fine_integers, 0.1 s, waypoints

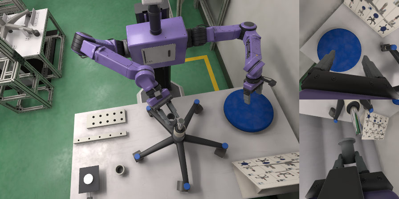R 585 -9 463, 71 40 -58, -49 87 0, 37. L 455 472 249, 36 20 -91, 50 -86 0, 84. Base. Camera 862 -68 1211, -45 -3 -89, 13 99 -9
58464,-913,46322,-5514,21284,2877,3675,45482,47164,24902,-28678,-7740,-6253,8386,0,0,0

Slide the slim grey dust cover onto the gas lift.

57993,3917,44628,-5408,21281,2834,92,45485,47130,24898,-28695,-7670,-6328,8386,-2,11,-7
